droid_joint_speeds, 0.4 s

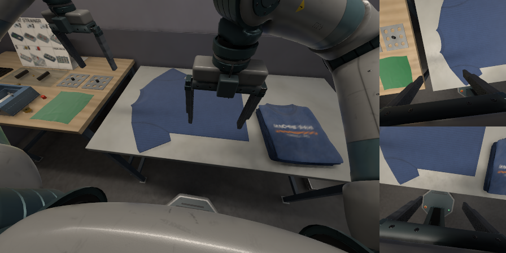R joints 98 15 -65 129 -66 106 -61, 362 -31 287, 0 0 -100, 0 -100 0, 128. L joints 99 61 -72 95 97 -115 36, 571 448 302, 0 0 -100, 0 -100 0, 128. Torso joints 655. Base. Camera 130 8 570, 58 9 -81, 14 -99 0

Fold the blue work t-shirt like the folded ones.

[-0.01, 0.02, 0.00, 0.01, 0.00, 0.00, -0.01, 0.00, 0.00, -0.01, 0.00, 0.00, 0.00, 0.00, 0.01, 0.00, 0.000, 0.000, -0.001, 0.008]
